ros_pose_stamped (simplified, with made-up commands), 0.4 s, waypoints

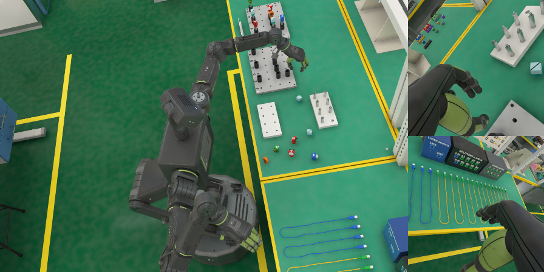R 317 -401 332, 0 0 -100, 94 -34 0, 96, tips 15 -12 123, 21 106 124, 4 106 125, -13 107 122, -28 104 102. L 465 559 104, -1 0 -100, -99 15 1, 36, tips 15 -21 124, 23 -72 125, 6 -73 125, -10 -40 66, -21 -39 60. Camera 519 -871 1750, -24 51 -83, 97 15 -19
right_pose: {position: {x: 0.3174, y: -0.4011, z: 0.3320}, orientation: {x: 0.819, y: 0.574, z: 0.001, w: 0.002}}
right_gripper: {position: 0.0960}
right_thumb: {thumb_x: 0.0150, thumb_y: -0.0120, thumb_z: 0.1231}
right_index: {index_x: 0.0211, index_y: 0.1057, index_z: 0.1242}
right_middle: {middle_x: 0.0040, middle_y: 0.1062, middle_z: 0.1253}
right_ring: {ring_x: -0.0125, ring_y: 0.1067, ring_z: 0.1216}
right_little: {little_x: -0.0281, little_y: 0.1044, little_z: 0.1022}
left_pose: {position: {x: 0.4645, y: 0.5590, z: 0.1044}, orientation: {x: 0.652, y: -0.758, z: -0.001, w: 0.004}}
left_gripper: {position: 0.0365}
left_thumb: {thumb_x: 0.0146, thumb_y: -0.0211, thumb_z: 0.1239}
left_index: {index_x: 0.0234, index_y: -0.0724, index_z: 0.1249}
left_middle: {middle_x: 0.0060, middle_y: -0.0727, middle_z: 0.1250}
left_ring: {ring_x: -0.0097, ring_y: -0.0405, ring_z: 0.0661}
left_little: {little_x: -0.0209, little_y: -0.0394, little_z: 0.0596}

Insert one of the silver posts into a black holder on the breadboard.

right_pose: {position: {x: 0.3180, y: -0.4015, z: 0.3317}, orientation: {x: 0.819, y: 0.574, z: 0.002, w: 0.001}}
left_pose: {position: {x: 0.5894, y: 0.4607, z: 0.1031}, orientation: {x: 0.653, y: -0.758, z: 0.000, w: 0.002}}
left_gripper: {position: 0.0361}
left_thumb: {thumb_x: 0.0147, thumb_y: -0.0210, thumb_z: 0.1240}
left_middle: {middle_x: 0.0060, middle_y: -0.0730, middle_z: 0.1250}
left_ring: {ring_x: -0.0098, ring_y: -0.0402, ring_z: 0.0654}
left_little: {little_x: -0.0215, little_y: -0.0392, little_z: 0.0592}
